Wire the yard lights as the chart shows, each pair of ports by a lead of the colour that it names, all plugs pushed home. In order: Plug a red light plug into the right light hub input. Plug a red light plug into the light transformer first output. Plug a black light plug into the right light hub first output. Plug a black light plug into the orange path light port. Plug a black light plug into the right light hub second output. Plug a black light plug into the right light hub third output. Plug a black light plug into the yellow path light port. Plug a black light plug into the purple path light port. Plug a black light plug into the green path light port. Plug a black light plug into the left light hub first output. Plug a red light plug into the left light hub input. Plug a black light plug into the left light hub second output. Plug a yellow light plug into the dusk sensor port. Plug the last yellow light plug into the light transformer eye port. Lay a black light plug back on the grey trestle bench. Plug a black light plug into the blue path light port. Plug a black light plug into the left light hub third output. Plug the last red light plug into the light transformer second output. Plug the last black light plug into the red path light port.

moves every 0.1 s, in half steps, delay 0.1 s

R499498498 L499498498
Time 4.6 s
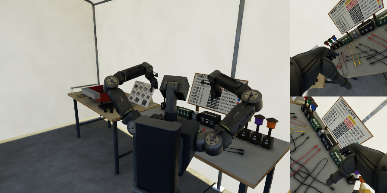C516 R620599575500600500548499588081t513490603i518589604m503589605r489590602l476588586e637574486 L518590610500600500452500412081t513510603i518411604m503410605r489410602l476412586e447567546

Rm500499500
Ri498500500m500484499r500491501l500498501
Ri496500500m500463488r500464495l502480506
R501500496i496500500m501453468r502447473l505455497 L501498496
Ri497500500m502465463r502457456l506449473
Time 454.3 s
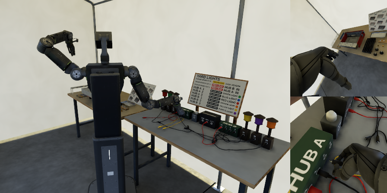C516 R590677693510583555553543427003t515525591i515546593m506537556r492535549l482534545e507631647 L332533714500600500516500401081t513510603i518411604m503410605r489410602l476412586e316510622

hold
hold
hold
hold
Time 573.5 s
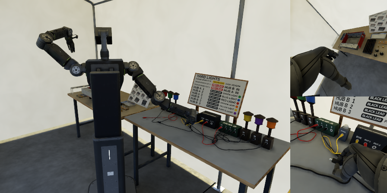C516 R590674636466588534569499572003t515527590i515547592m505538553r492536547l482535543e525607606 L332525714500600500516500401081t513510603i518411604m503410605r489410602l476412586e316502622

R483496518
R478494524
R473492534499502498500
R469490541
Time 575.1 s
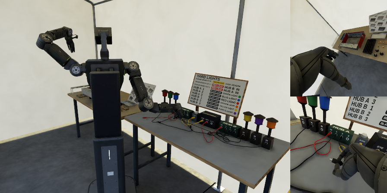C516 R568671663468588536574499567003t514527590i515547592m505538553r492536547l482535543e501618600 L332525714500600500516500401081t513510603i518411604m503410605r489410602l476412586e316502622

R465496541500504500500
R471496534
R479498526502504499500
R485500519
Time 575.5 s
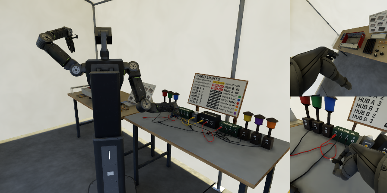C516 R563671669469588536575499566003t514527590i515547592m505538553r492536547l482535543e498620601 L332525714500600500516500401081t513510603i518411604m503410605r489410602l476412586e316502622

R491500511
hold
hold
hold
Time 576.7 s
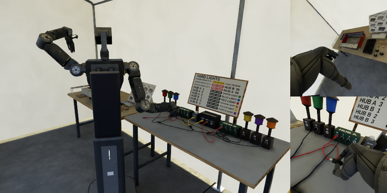C516 R562671671470588537576499565003t514527590i515547592m505538553r492536547l482535543e496621601 L332525714500600500516500401081t513510603i518411604m503410605r489410602l476412586e316502622

hold
hold
hold
hold
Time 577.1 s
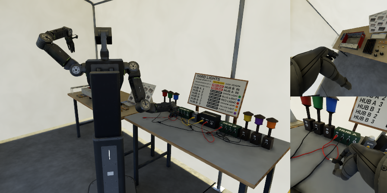C516 R562671671470588537576499565003t514527590i515547592m505538553r492536547l482535543e496621601 L332525714500600500516500401081t513510603i518411604m503410605r489410602l476412586e316502622

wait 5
R498500501
R499502503
R495502506
R494500508
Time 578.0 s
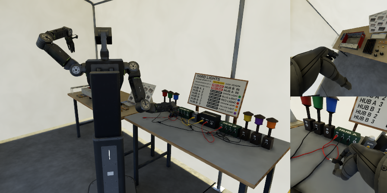C516 R562671671470588537576499565003t514527590i515547592m505538553r492536547l482535543e496621601 L332525714500600500516500401081t513510603i518411604m503410605r489410602l476412586e316502622

R492500509498502501500
R492500509
R491500511
R491500511
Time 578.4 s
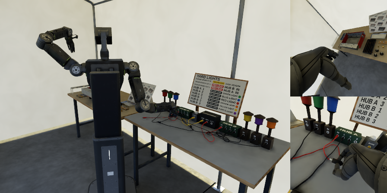C516 R561671672470588537577500564003t514527590i515547592m505538553r492536547l482535543e495621602 L332525714500600500516500401081t513510603i518411604m503410605r489410602l476412586e316502622

R491500511
R491500511503502501500
R491500511
R491500511500502500500
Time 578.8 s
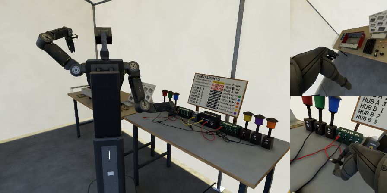C516 R559671674470588537577500564003t514527590i515547592m505538553r492536547l482535543e495622603 L332525714500600500516500401081t513510603i518411604m503410605r489410602l476412586e316502622

R491500511
R491498511
R491498511
R491500511500502500500
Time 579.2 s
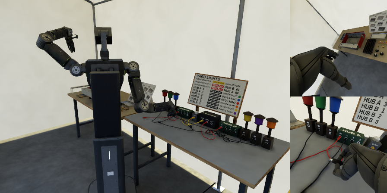C516 R558671676470588537578500563003t514527590i515547592m505538553r492536547l482535543e493622604 L332525714500600500516500401081t513510603i518411604m503410605r489410602l476412586e316502622

R491500511
R489500512
R489498512
R491498511
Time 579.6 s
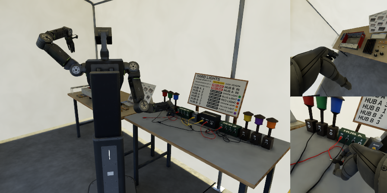C516 R556671678470588537578500563003t514527590i515547592m505538553r492536547l482535543e493623604 L332525714500600500516500401081t513510603i518411604m503410605r489410602l476412586e316502622

R493500511500502500500
R493500511
R491500511
R491500511
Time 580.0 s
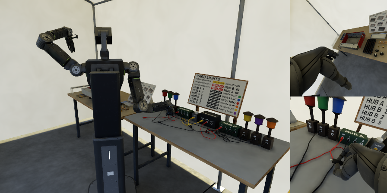C516 R555671680471588538578500562003t514527590i515547592m505538553r492536547l482535543e492624605 L332525714500600500516500401081t513510603i518411604m503410605r489410602l476412586e316502622

R491500511t503507497
R491498511500502500500
R489498512
R489500512
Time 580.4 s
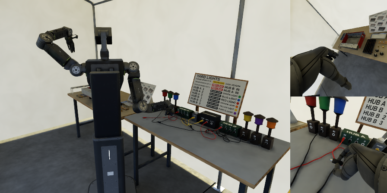C516 R554671682471588538579500562003t515527590i515547592m505538553r492536547l482535543e491624606 L332525714500600500516500401081t513510603i518411604m503410605r489410602l476412586e316502622

R489500512
R490500509
R493500511500502500500
R493500511
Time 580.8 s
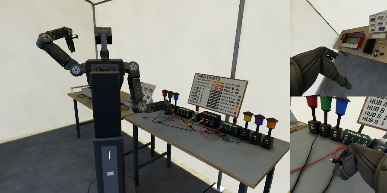C516 R552671684471588538579500561003t515527590i515547592m505538553r492536547l482535543e489625607 L332525714500600500516500401081t513510603i518411604m503410605r489410602l476412586e316502622

R492500513
R489500512
R489498512
R491500511500502500500
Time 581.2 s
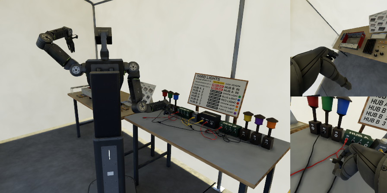C516 R550671687471588538580500560003t515527590i515547592m505538553r492536547l482535543e488626609 L332525714500600500516500401081t513510603i518411604m503410605r489410602l476412586e316502622

R491500511
R491500511
R488498510
R490500509500502500500
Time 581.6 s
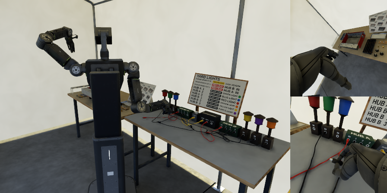C516 R549671689472588538580500560003t515527590i515547592m505538553r492536547l482535543e487626610 L332525714500600500516500401081t513510603i518411604m503410605r489410602l476412586e316502622

R491500511
R491500511
R491500511
R491498511
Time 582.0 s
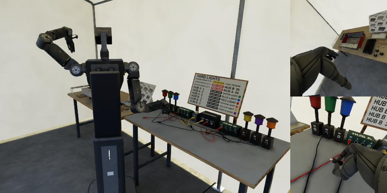C516 R547671690472588538581500559003t515527590i515547592m505538553r492536547l482535543e486627611 L332525714500600500516500401081t513510603i518411604m503410605r489410602l476412586e316502622

R491498511500502500500
R491498511
R491500511
R489500512e497500503
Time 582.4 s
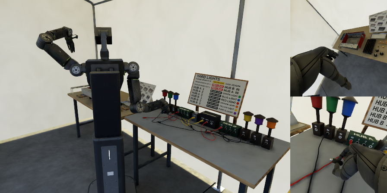C516 R546671692472588539581500559003t515527590i515547592m505538553r492536547l482535543e485627612 L332525714500600500516500401081t513510603i518411604m503410605r489410602l476412586e316502622

R491500511e499500498
R491498511500502500500e503498495
R493498511e503498497
R495500510
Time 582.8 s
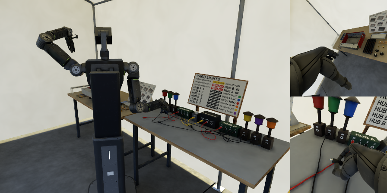C516 R544671695472588539581500558003t515527590i515547592m505538553r492536547l482535543e484627613 L332525714500600500516500401081t513510603i518411604m503410605r489410602l476412586e316502622

R494500508t501507498i502492495
R495500506
R495498506
hold
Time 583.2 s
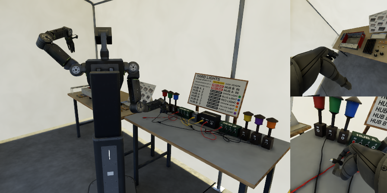C516 R543671696472588539582500558003t515527590i516547592m505538553r492536547l482535543e485627613 L332525714500600500516500401081t513510603i518411604m503410605r489410602l476412586e315502622

hold
R499500498
hold
hold
hold
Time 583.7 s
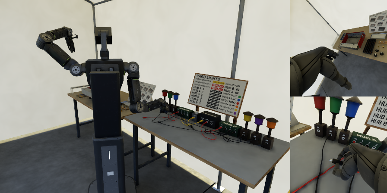C516 R543671697472588539582500558003t515527590i517547592m505538553r492536547l482535543e484627613 L332525714500600500516500401081t513510603i518411604m503410605r489410602l476412586e315502622

hold
hold
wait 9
Rt503508497i500493496
hold
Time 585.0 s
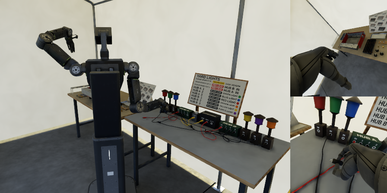C516 R543671696472588539582500558003t515527590i517547591m505538553r492536547l482535543e484627613 L332525714500600500516500401081t513510603i518411604m503410605r489410602l476412586e315502622

hold
hold
hold
hold
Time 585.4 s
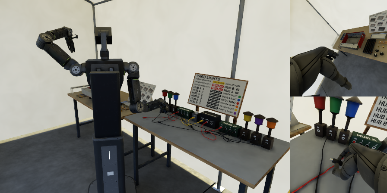C516 R543671697472588539582500558003t516527590i516547591m505538553r492536547l482535543e484627613 L332525714500600500516500401081t513510603i518411604m503410605r489410602l476412586e315502622

hold
hold
hold
B501501499
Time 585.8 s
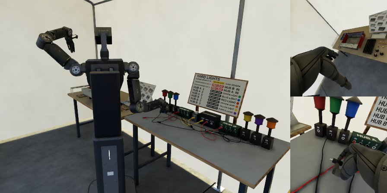C516 R543671696472588539582500558003t516527590i516547591m505538553r492536547l482535543e484627613 L332525714500600500516500401081t513510603i518411604m503410605r489410602l476412586e315502622

B502501499
B504502498
B506503498
B508505497
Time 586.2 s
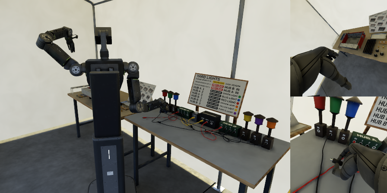C516 R543671697473588539582500557003t516527590i516547591m505538553r492536547l482535543e484627614 L332525715500600500516500401081t513510603i518411604m503410605r489410602l476412586e315502623

B509506497
B510506496
B512506496
B513507496
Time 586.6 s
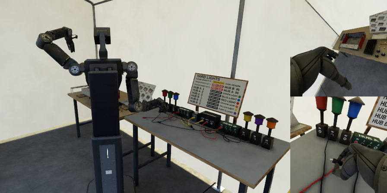C516 R540671699473588539583500556003t516527590i515547591m505538553r492536547l482535543e481627616 L330525720500600500515500401081t513510603i518411604m503410605r489410602l476412586e312502627

B513508495
Rt500508497i501493497 B514508495
B514508495
B514508495
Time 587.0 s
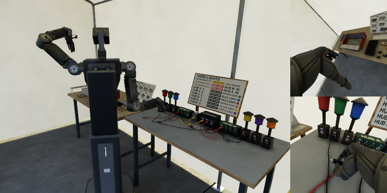C516 R538671703474588540583500555003t514527590i515547592m505538553r492536547l482535543e477627621 L328525727500600500514500401081t513510603i518411604m503410605r489410602l476412586e309502634

B514508495
B513508495
B512507495
B511506496
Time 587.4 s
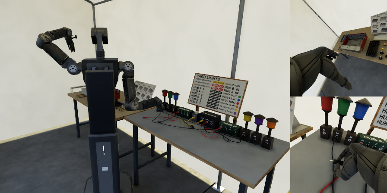C516 R535671707474588540584500554003t513527590i515547592m505538553r492536547l482535543e472627626 L325525734500600500512500401081t513510603i518411604m503410605r489410602l476412586e304502642

B510506497
B509505497
B507504497
B505503498
